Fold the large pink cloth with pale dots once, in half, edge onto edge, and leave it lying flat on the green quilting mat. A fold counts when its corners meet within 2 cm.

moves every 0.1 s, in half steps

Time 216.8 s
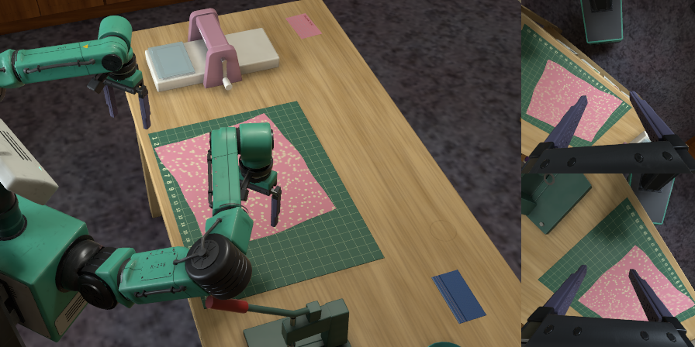C547 R501794489500600500411500545080e485738415 L428770540500600500410500545080e359724516

R498498498 L496498498
R498494498 L496496498
R496484498e500486502 L498486500e502488500
R496472498e500472502 L498472500e502474502
R496462498e500460502 L496462498e502464502
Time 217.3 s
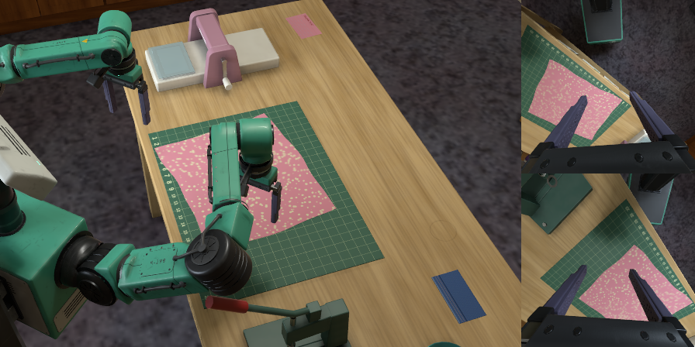C547 R501790489500600500411500545080e485735415 L428766540500600500410500545080e359721516

R496452498e498456504 L496454498e502460500
R498442498e498452504 L496444498e506458497
R498448498e498454504 L496448498e504458498
R498458500e498456504 L498456498e502460500
R498460500e500458504 L498460498e502462502
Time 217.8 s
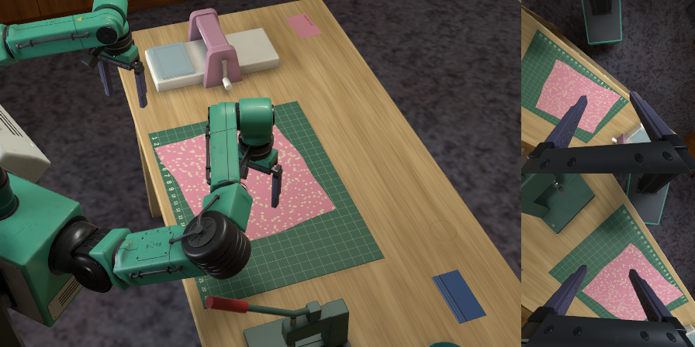C547 R501778489500600500411500545080e485723416 L428754540500600500410500545080e359709515

R498458498e500458502 L496460498e502462502
R496456498e500458502 L496458498e502460500
R496456498e500458502 L496458498e502460500
R496458498e500458502 L496458498e502460500
R496458498e500458502 L496458498e502462502
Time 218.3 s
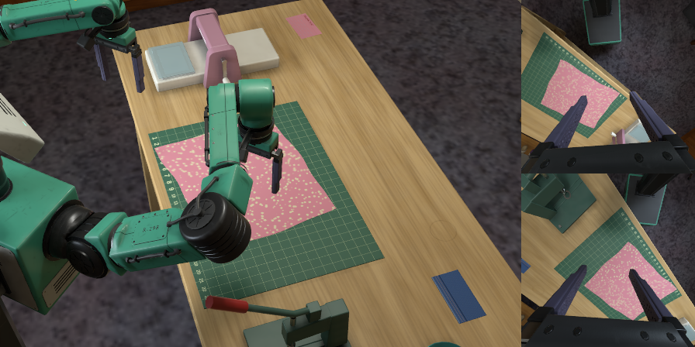C547 R501765489500600500411500545080e485711416 L428741540500600500410500545080e359698515

R498458498e500458502 L498458500e504462502
R498460498e500458502 L498460500e504460500
R498458498e500456502 L496460498e502460500
R496462498e500458502 L496462498e500462502
R496472498e502466502 L496472498e498466504
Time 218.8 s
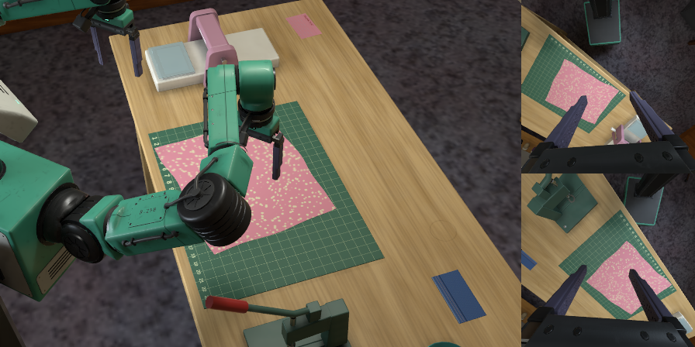C547 R501755489500600500411500545080e485700416 L428731540500600500410500545080e359686515

R496486498e502480502 L496488498e500480502
Le502496500
hold
hold
hold
hold
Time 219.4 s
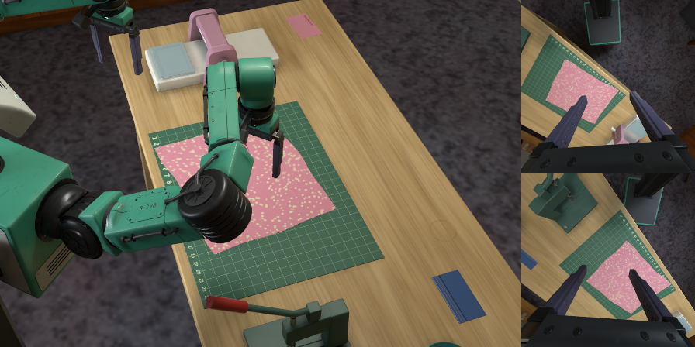C547 R501754489499600500411500545080e485698415 L428730540500600500410500545080e359684516

hold
R502500496502502500500
R509502493502502502500
R515506489504504504500e501506492
R519510484507506505500e501508486 L498498498
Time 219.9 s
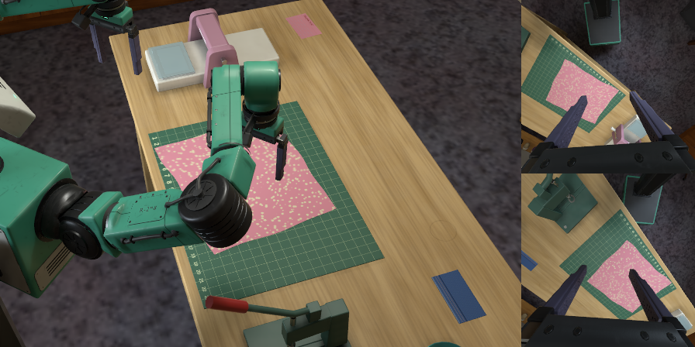C547 R503755488498600501411498546080e486699414 L428730540500600500410500545080e359684516

R522514480507506507500e502516482
R526520478507506507500e504522482
R528528477509506509500e504526480
R528534477511506511500e504530478
R526542480511504511500e506538481
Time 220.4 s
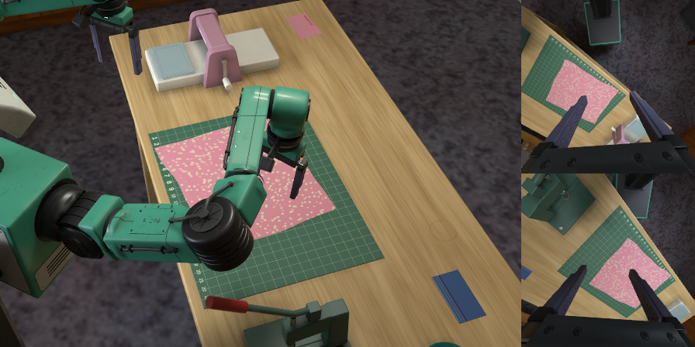C547 R511761483490599510415486550080e487706407 L428730540500600500410500545080e359684516

R518552482511502513500e507544483
R511560489511500513500e507546487
R504566496511498513500e509552493
R494572505511494515500e512558503
R486576517513490513500e513560509
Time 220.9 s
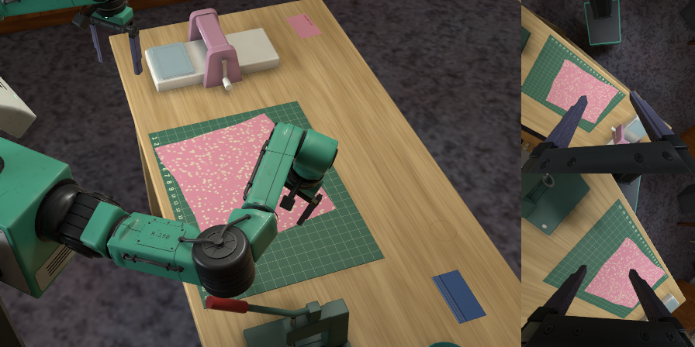C547 R515778480477595521418469548080e489720405 L428730540500600500410500545080e359684516

R476578526511486511500e514556519
R469576537511480509500e512554527
R462574542509476507500e511552535
R456568546508474503500e514536545
R456560550508470499500e511526549
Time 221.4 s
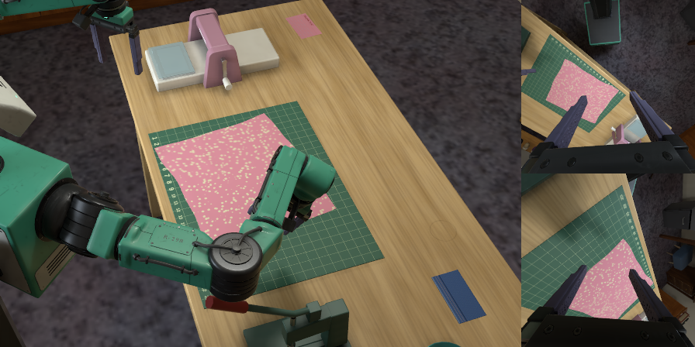C547 R507801491462589524414456527080e492733413 L428730540500600500410500545080e359683516

R458554550506468495500e509524555
R464548547503468492500e507514560
R472540543503466486500e505504558
R481530538500466482500e503496556
R493522531500466480500e503486560
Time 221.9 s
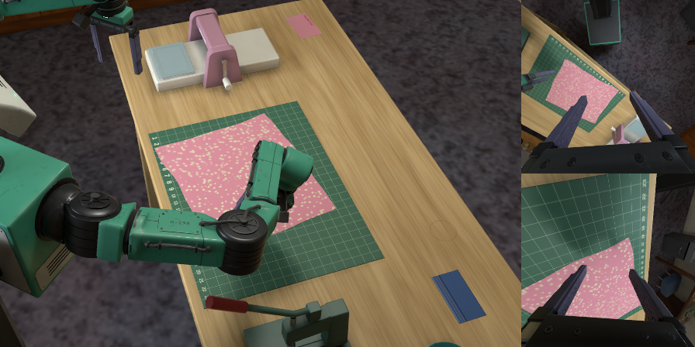C547 R499814504463592514407464496080e494736429 L428730540500600500410500545080e359683516

R504514526500468478500e501478552
R516508521498470476500e499478550
R524502518498472476500e496472547
R532494515498476476500e495470539
R535488511496480476500e495476535
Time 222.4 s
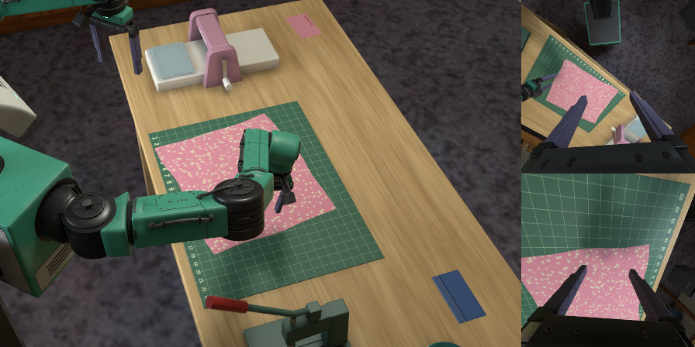C547 R503816510479598505406481471080e493729441 L428730540500600500411500545080e359684515

R535486509496482478500e495476529 Le502504502
R535482507498484480500e494478525
R530482503498488482500e496482518
R522486502497492486500e493484517
R514488501499494490500e497490514
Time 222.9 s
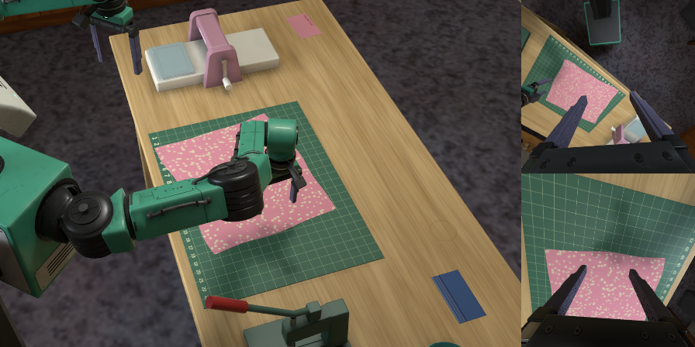C547 R514813512498600500410498457080e492723446 L428730540500600500410500545080e359684516

R508492499499496494500e497492508
hold
hold
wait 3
R496496498
R494496497
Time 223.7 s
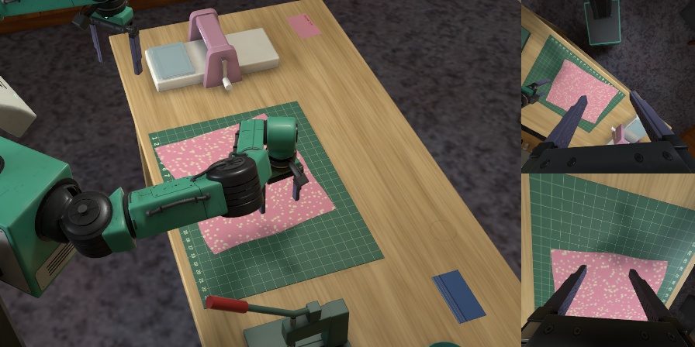C547 R515812512500600500410500456080e492722447 L428730540500600500410500545080e359684516

hold
R496496498
hold
hold
R490518505
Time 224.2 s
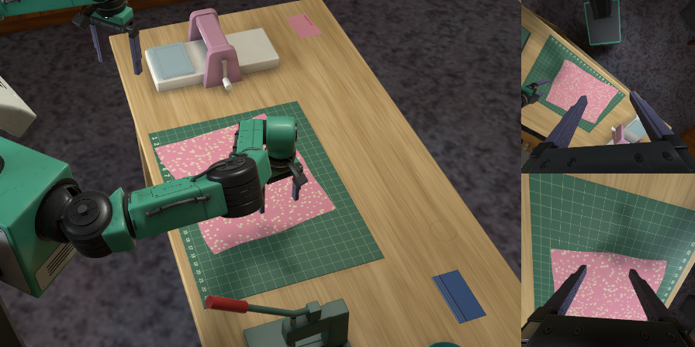C547 R515811512500600500410500456080e492722447 L428730540500600500410500545080e359684516

R483540510e497532516
R486558505e496538520
R496568500
R498562498
R498550498
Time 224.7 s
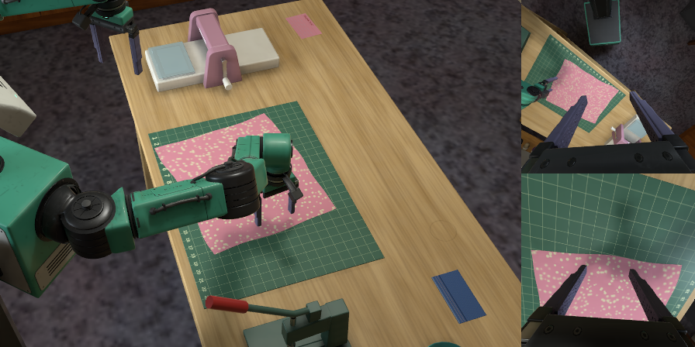C547 R513827513500600499410499456080e490730452 L428730540500600500410500545080e359684516

R496534498
R496520498
R496510498
R498506498
hold
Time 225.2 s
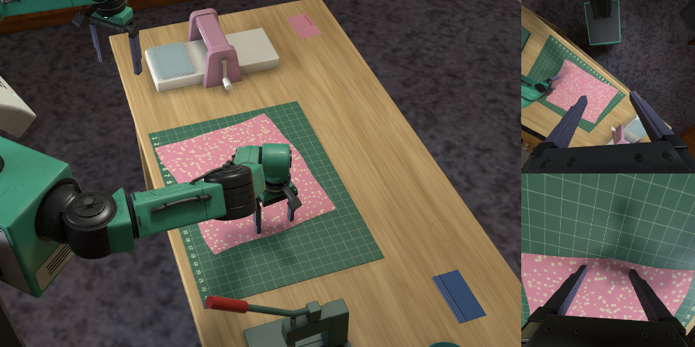C547 R513833513500600500410500456080e489734454 L428730540500600500410500545080e359684516

hold
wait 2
R498500498
hold
R498502498
hold
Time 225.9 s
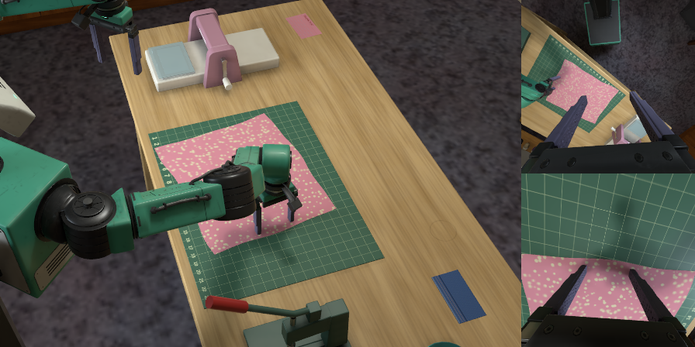C547 R513834513500600500410500456080e489734454 L428730540500600500410500545080e359684516

hold
hold
R498502496
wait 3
R497502492500502500500
R496502482500504500500
R495502470500506500500
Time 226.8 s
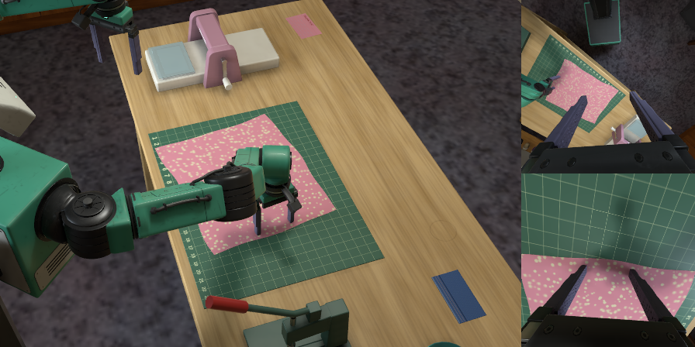C547 R513834512500600500410500457080e490734452 L428730540500600500410500545080e359684516

R494502458500508500500
R491502449500510500500
R491502443498510500500
R490502437498512500500
R488502437500514500500
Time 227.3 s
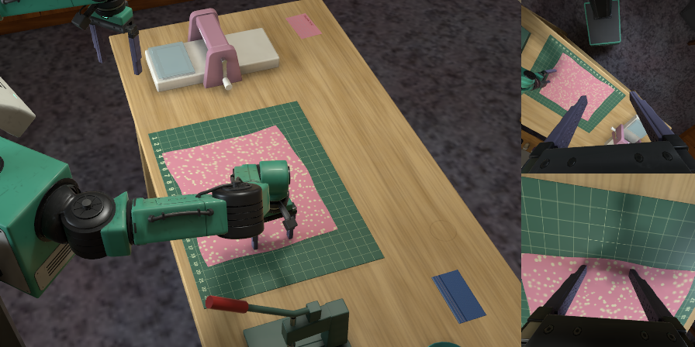C547 R511834499500600500406500466080e493731439 L428730540500600500410500545080e359684516

R488502435500514500500
R488502435498512500500
R488502439498512500500
R491502443498512500500
R491502447500512500500
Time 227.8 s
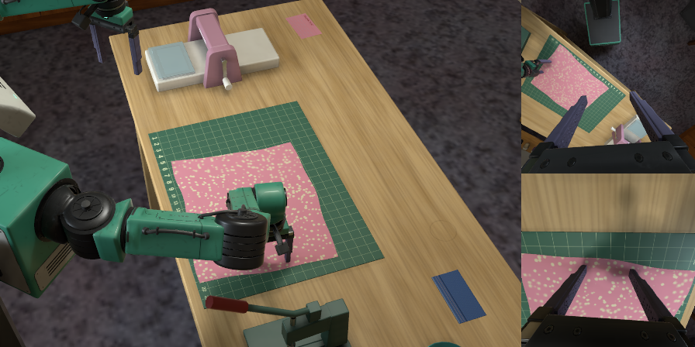C547 R509834485500600500403500476080e494731423 L428730540500600500410500545080e359684516

R492504457500508500500
R493504468498506500500
R494504480
hold
hold
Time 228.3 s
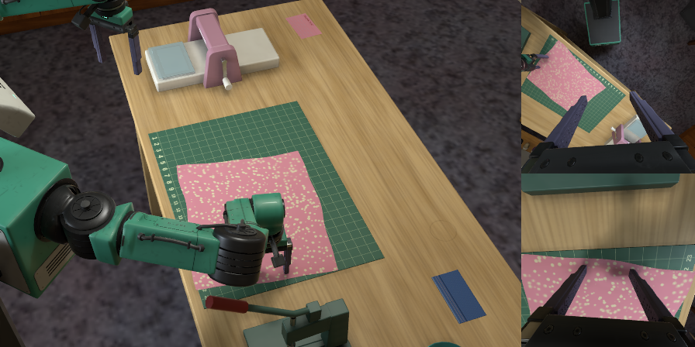C547 R508834477500600500402500482080e493731417 L428730540500600500410500545080e359684516

hold
hold
R497492494 L507504491504506496500
R500482496500500500497 L517514486505510491497
R509474513498490496500 L526530478509516489500
R517470531493480491496e505502532 L534544473511522487497
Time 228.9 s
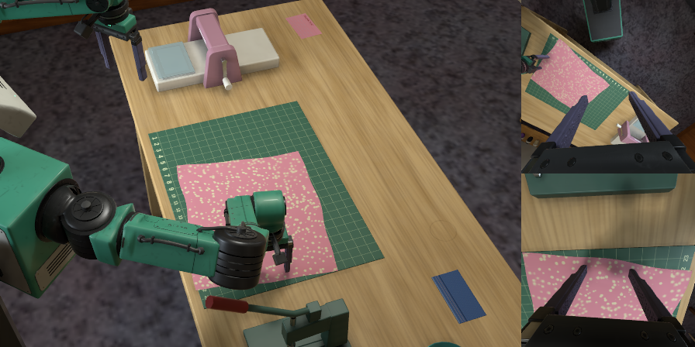C547 R508832477500600500402500481079e493731416 L431733538504600503413502549077e357684516

R529466550491468485500 L536556475511524485500
R538466563488460483500 L536566475510524483500e491506509
R542468568486456481500 L536572475510524483500e495506509
R542474568486454479495 L536574475512524483495e501510510
R542480564488454479500 L536578473512524483500e505514510
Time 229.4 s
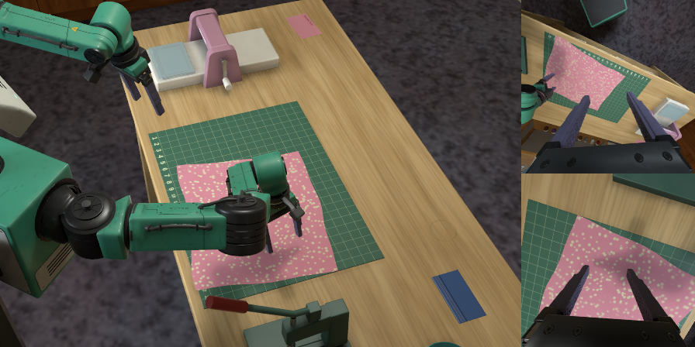C547 R519823494518598492418510444071e494730434 L443752531521597512429507570070e356686518

R540486561488456479500 L536582473512524483500e513514509
R539492559488456479500 L534586473512524483500e519516508
R537496559488454479495 L532590475510524481496e525518506
R535498557488454479500 L532594477510524481500
R535500557488454479500 L530596479512524483500
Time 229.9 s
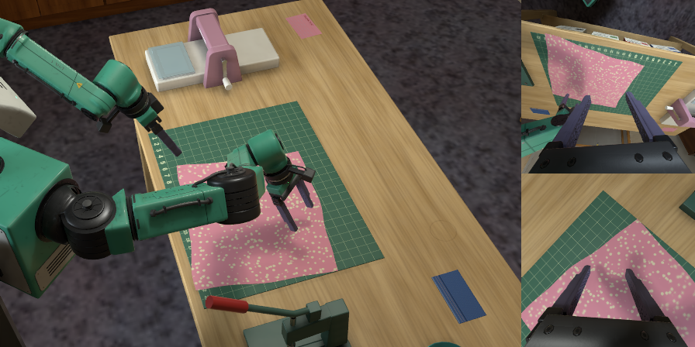C547 R529821510537592492447514416066e490732451 L452774525537592515445508583066e363690520

R533502555488454479500e478528546 L528600477512524483500
R531504549488454481495e479530538 L526602478510526483495
R528506546488454481500e481528530 L524606476510526483500e513620551
R526504544488456479500e482528524 L522606480512524481500e495652557
R522500538490458481500 L519598486510522483500e482656542
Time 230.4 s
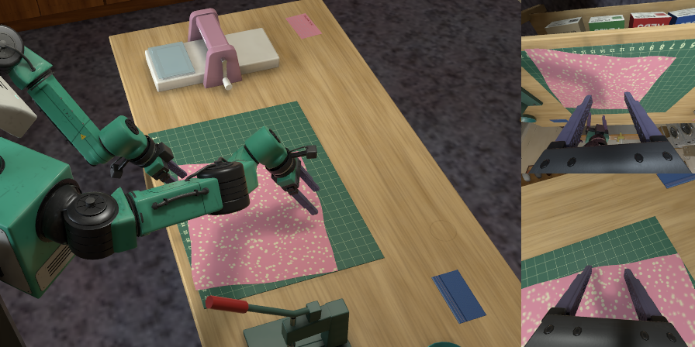C547 R539823524555584501490508401061e485739461 L461803518552584514467505594061e369715529

R517498529490462483497 L513588491511520485500
R509498515493470487500 L507572493509514487500
R505496508495480490500 L503552494507510491497
R502496502500490496500 L500526498
R498498500500496498500 L498508500502502496500
